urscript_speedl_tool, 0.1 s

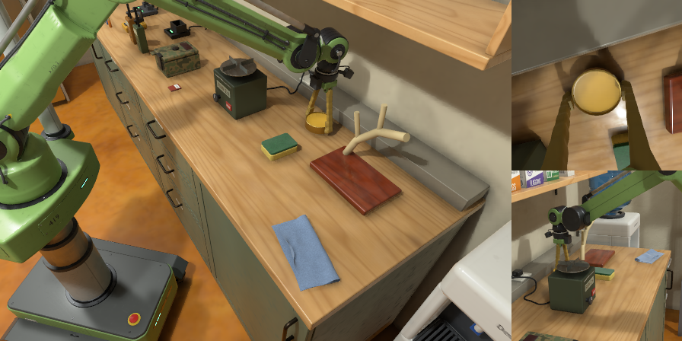R 206 662 899, 0 100 0, 48 0 -88, 91. Camera 685, 0 70 71, 100 0 0

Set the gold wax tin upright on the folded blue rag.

speedl(in_tool([0.002, 0.002, -0.083, 0.00, 0.00, 0.00]), a=5)
rq_move(50)
